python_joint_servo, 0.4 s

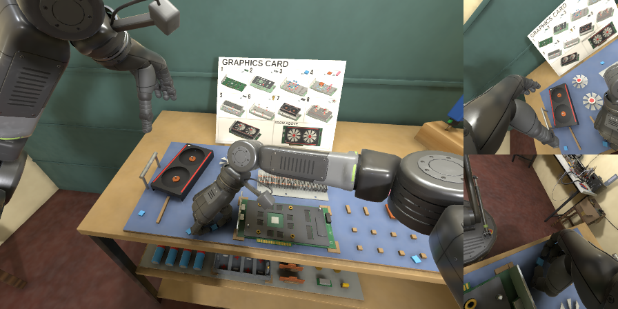R joints 92 7 -100 78 121 -60 -67, 411 109 7, 0 0 -100, -59 80 0, 12, tips 17 28 107, 18 66 107, 6 44 74, -10 40 66, -21 39 59. L joints 92 41 -41 111 65 -115 51, 488 210 302, 0 0 -100, -100 0 0, 96, tips 15 12 123, 21 -106 124, 4 -106 125, -13 -107 122, -28 -104 102. Torso joints 205. Base. Camera 148 14 515, 73 12 -68, 14 -99 -2
right.servo_j([1.605, 0.122, -1.737, 1.369, 2.107, -1.048, -1.164])
right.gripper.move(0.012)
right.move_thumb(0.017, 0.028, 0.107)
right.move_index(0.018, 0.066, 0.107)
right.move_middle(0.006, 0.044, 0.074)
right.move_ring(-0.010, 0.040, 0.066)
right.move_little(-0.021, 0.039, 0.059)
left.servo_j([1.606, 0.712, -0.722, 1.941, 1.133, -2.014, 0.891])
left.gripper.move(0.096)
left.move_thumb(0.015, 0.012, 0.123)
left.move_index(0.021, -0.106, 0.124)
left.move_middle(0.004, -0.106, 0.125)
left.move_ring(-0.013, -0.107, 0.122)
left.move_little(-0.028, -0.104, 0.102)
torso.move(0.205)
base.move(0.000, 0.000, 0.000)

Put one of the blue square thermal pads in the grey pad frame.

right.servo_j([1.600, 0.120, -1.738, 1.364, 2.105, -1.047, -1.169])
right.gripper.move(0.005)
right.move_thumb(0.017, 0.033, 0.107)
right.move_index(0.018, 0.062, 0.108)
right.move_ring(-0.010, 0.041, 0.065)
